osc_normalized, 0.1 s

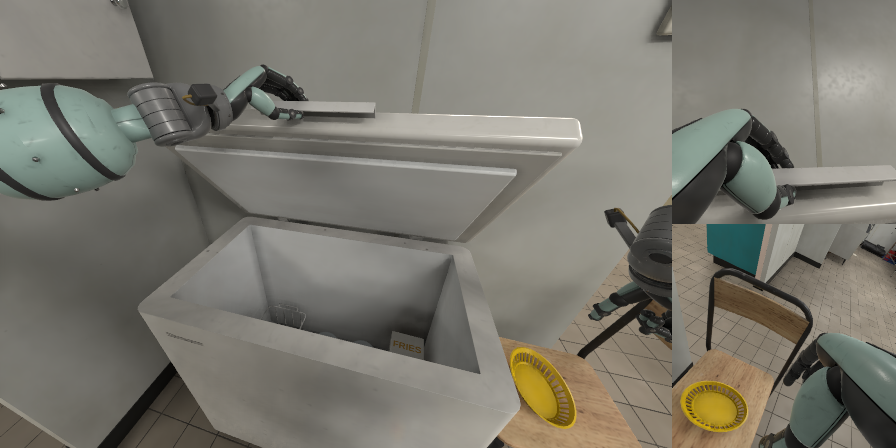R 529 -390 932, 20 12 -97, -2 -99 -12, 40, tips 15 9 124, 15 84 126, 6 43 74, -10 40 66. L 604 223 1250, 61 -66 -45, -68 -13 -72, 12, tips 14 -37 122, 21 -64 125, 4 -64 125, -13 -65 122. Camera 136 23 1298, 82 23 -52, 26 -97 0

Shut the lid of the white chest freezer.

[-0.012, -0.072, 0.009, -0.014, -0.027, 0.011, 0.17, 0.000, 0.000, 0.000, 0.000, 0.000, 0.000, 0.000, 0.000, 0.000, 0.000, 0.000, 0.000, -0.113, 0.004, -0.089, 0.008, -0.058, -0.001, 1.00, 0.000, 0.000, 0.000, 0.000, 0.000, 0.000, 0.000, 0.000, 0.000, 0.000, 0.000, 0.000]
